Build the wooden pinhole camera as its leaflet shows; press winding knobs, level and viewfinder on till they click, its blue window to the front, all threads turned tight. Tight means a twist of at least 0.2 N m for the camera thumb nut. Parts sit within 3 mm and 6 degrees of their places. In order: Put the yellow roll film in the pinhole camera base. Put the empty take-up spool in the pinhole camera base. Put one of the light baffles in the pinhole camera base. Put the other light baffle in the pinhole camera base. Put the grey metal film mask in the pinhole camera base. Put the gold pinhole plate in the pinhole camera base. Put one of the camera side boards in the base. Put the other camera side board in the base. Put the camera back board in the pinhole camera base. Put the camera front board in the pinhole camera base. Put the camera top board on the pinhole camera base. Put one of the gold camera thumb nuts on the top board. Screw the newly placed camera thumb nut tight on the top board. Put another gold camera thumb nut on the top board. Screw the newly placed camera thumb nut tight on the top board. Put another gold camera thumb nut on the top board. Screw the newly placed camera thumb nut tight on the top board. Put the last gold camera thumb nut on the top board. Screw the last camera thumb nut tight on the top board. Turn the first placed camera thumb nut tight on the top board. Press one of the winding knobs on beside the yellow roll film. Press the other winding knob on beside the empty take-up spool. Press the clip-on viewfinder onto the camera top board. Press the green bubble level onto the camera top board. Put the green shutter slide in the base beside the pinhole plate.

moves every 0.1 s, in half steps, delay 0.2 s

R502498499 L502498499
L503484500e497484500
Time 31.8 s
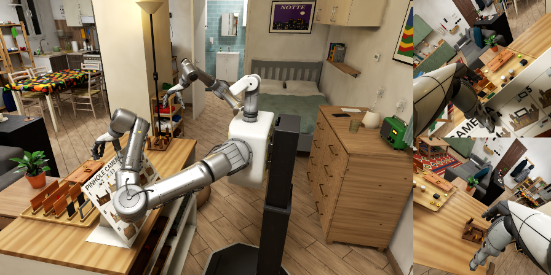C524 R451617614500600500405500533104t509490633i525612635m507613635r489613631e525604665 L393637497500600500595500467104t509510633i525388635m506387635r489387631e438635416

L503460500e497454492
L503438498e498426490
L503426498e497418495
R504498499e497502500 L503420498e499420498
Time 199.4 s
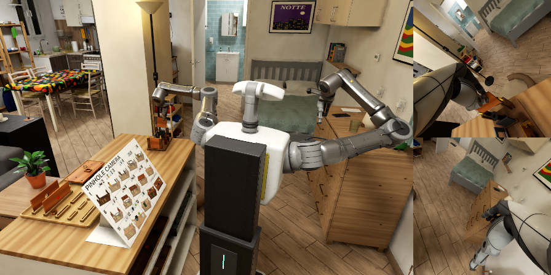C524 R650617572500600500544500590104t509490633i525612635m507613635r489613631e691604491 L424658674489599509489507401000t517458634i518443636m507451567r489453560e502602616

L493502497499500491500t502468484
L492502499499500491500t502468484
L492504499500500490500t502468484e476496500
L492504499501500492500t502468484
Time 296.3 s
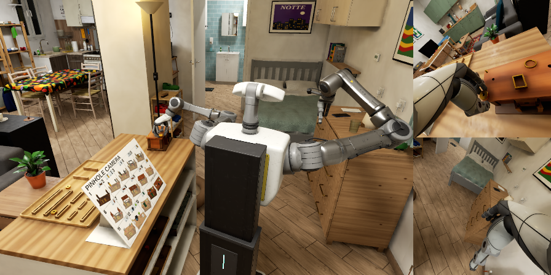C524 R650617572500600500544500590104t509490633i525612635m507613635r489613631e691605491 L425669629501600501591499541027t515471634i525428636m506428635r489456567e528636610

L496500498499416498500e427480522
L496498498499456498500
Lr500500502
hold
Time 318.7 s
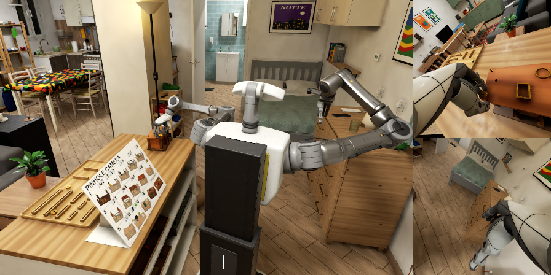C524 R650617572500600500544500590104t509490633i525612635m507613635r489613631e691605491 L425669629500600501579499562028t515471634i526428636m506428635r489456571e527628611

L496498498499418498500
L497496495498456497500
L499498496
hold
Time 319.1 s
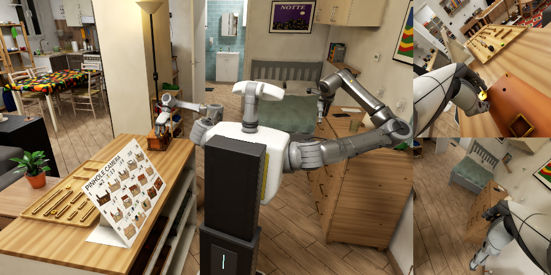C524 R650617572500600500544500590104t509490633i525612635m507613635r489613631e691604491 L424669629499600500527500596028t515471634i526428636m506428635r489456571e511627616

hold
hold
L500500497502502499500t500499500i500502500m500501500
L499500496501504502500t501495500i500506500m500505500
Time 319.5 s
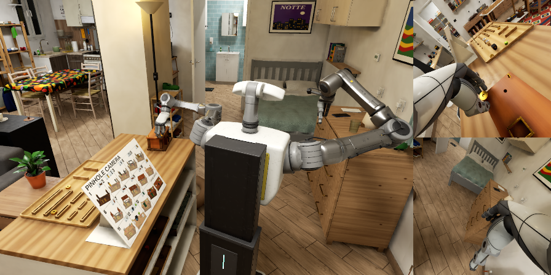C524 R650617572500600500544500590104t509490633i525612635m507613635r489613631e691604491 L424669629500600500525500597028t515471634i526428636m506428635r489456571e508626616

L500498497501508502500t501492500m500508500
L500498497500514500500i500506500m500505500
L500498497500526500500t500501500i500502500m500501500
L500498497500542500500t500496498i499504498m500502498r500500499e540506491
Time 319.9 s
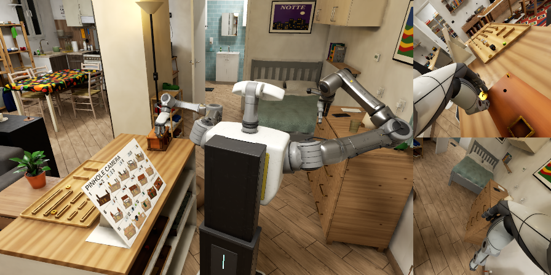C524 R650617572500600500544500590104t509490633i525612635m507613635r489613631e691604491 L424669629500600500529500596019t516467634i526432636m506432636r489456571e510627616

L500498497500566500500t501490497i499506498m500504498r500500497
L502498499501584502500t501487497i499507498m500505498e574506480
L502496499501574502500t501489497r500500497
L500496497500552503500t501489497i498508498m500505498r500500497
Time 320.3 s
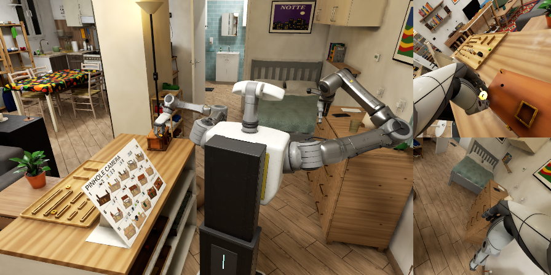C524 R650617572500600500544500590104t509490633i525612635m507613635r489613631e691604491 L424670629501600500561499579017t516466634i526433636m506433635r489456569e517628614

L499498498500538503500t500490497i498509497m500506498r500500497
L500498497501534502500t501489497r500500497
L500496497500534500500t501489497m500505498r500499497e526486492
L500496497500538500500t501489497i499508498r500499497
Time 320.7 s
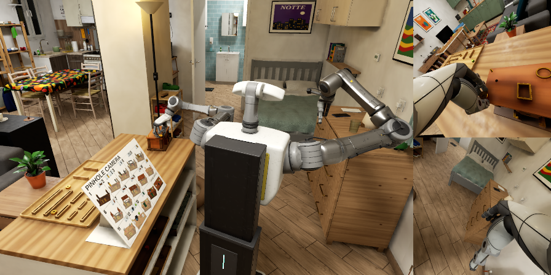C524 R650617572500600500544500590104t509490633i525612635m507613635r489613631e691604491 L424670629500600500586500552016t516466634i526433636m506434635r489456565e527628611

L500498497500560500500t501489497r500499497
L500498497501582502500t501489497r500499498
L500496497501590502500t501489496
L499496496501588502500t500489496r500498499e490396500
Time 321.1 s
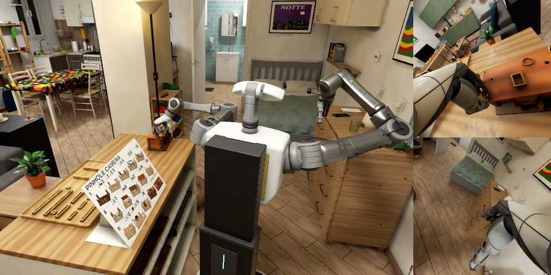C524 R650617572500600500544500590104t509490633i525612635m507613635r489613631e691604491 L425670628501600500598499518016t516466634i526433636m506434635r489455561e531623610

L499498496500584500500t500489497
L499498496502582499500t500489497e454418508
L499498496502588499500t500489497
L498498497502594499500t500489497i498508497
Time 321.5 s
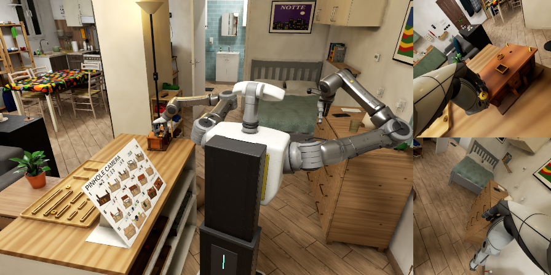C524 R650617572500600500544500590104t509490633i525612635m507613635r489613631e691605491 L425670628500600499591500458016t516466634i526433636m507434635r489453560e530605610

L498498497502598499500t500489497
L498496497502596499500t500489497e404482516
L498496497503564498500t500489497
Lt500489497
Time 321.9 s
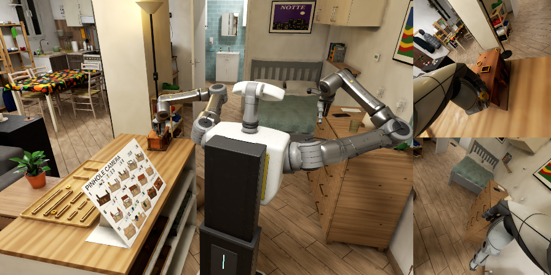C524 R650617572500600500544500590104t509490633i525612635m507613635r489613631e691605491 L425670628499600499547500412016t516466634i526433636m506434635r489453560e515597613

Lt500489497
Lt500489497
Lt500489497
Lt500489497
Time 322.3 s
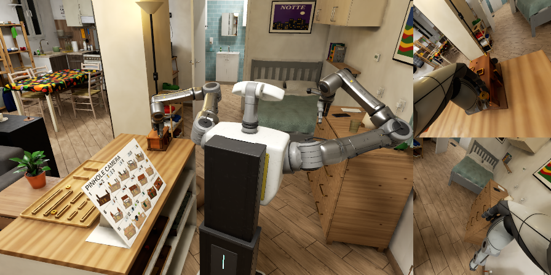C524 R650617572500600500544500590104t509490633i525612635m507613635r489613631e691605491 L424670628500600500529501404016t516466634i526433635m506434635r489453560e507595614

Lt500489497
L502494496t500489497
Lt500489497
L500494497500502500500t500489497
Lt500489497
Lt500489497
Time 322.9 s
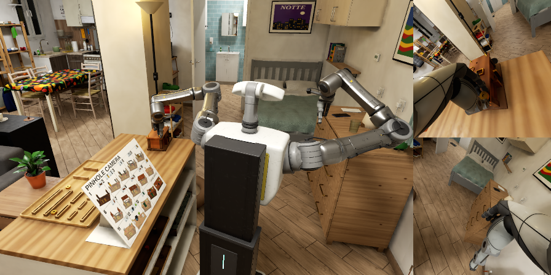C524 R650617572500600500544500590104t509490633i525612635m507613635r489613631e691605491 L424670628500600501529500404016t516466634i526433635m506434635r489453560e506595614

Lt500489497
L502496496500498500500t500494499i499504499m500502499
L502496496500496500500t500499500i500499500m500501500
L501494494500492500500t500501500m500499500
L499494496500484500500
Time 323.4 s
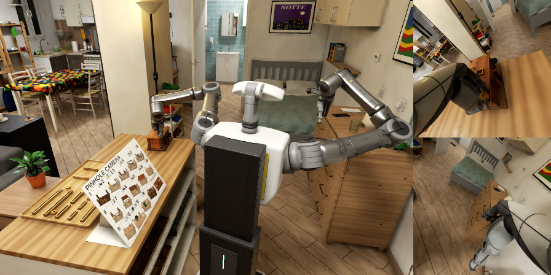C524 R650617572500600500544500590104t509490633i525612635m507613635r489613631e691605491 L424669628500600500529500404017t516466634i526432636m506433635r489453560e506595614

L500496497500462500500t500501500i500500499m500500499
L503498498500432500500t500502500i500499500m500499500e574508487
L503498498500414500500t500503500i500497500m500497500
L503498498498410501500m500497500
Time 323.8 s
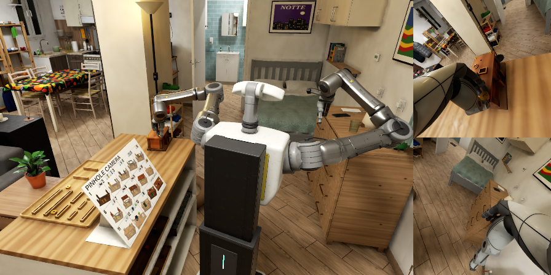C524 R650617572500600500544500590104t509490633i525612635m507613635r489613631e691605491 L424669628501600500547500412021t516468634i526431635m506432635r489453560e510595614

L502498499498414501500t500501500
L500498500500420503500
L498500501500424503500m500501500
L498500501497424502500m500500499r500501503
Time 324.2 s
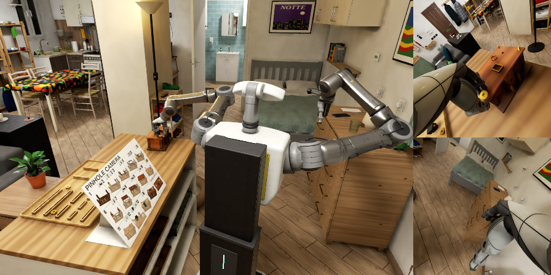C524 R650617572500600500544500590104t509490633i525612635m507613635r489613631e691604491 L425669628502600501589499455026t515470634i526428636m507428635r489453560e525599610

L498500501498420501500m500499500r500501505
L498500501498414501500t500501500r500501506
L497502500498408501500r500501505
L497502500497404500500r500502505e459556514
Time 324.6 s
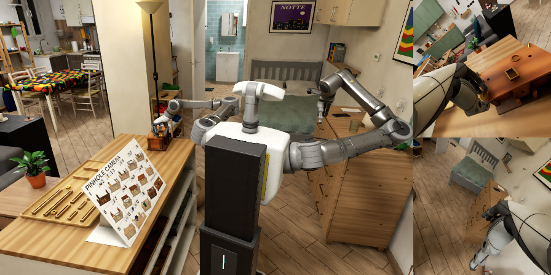C524 R650617572500600500544500590104t509490633i525612635m507613635r489613631e691604491 L425669628501600501600499508026t515470634i526428636m507428635r489454564e533614609

L496500498497402500500r500502504
L496498498499402498500
L496498498499402498500i499500500e412502525
L496500498499402498500r500500501
